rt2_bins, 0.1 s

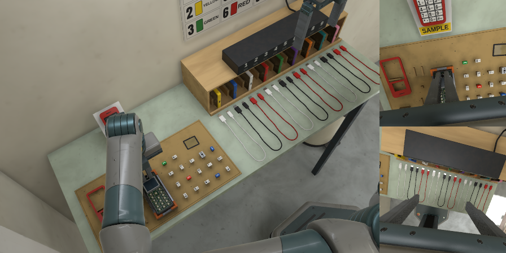R 515 -94 276, 0 0 -100, 0 -100 0, 128. L 563 488 47, -1 0 -100, -9 -100 0, 9. Base. Camera 155 559 904, 46 -27 -85, -60 -80 -7

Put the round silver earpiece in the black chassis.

0 128 128 128 128 128 128 0 128 128 128 128 128 128 255 128 128 128
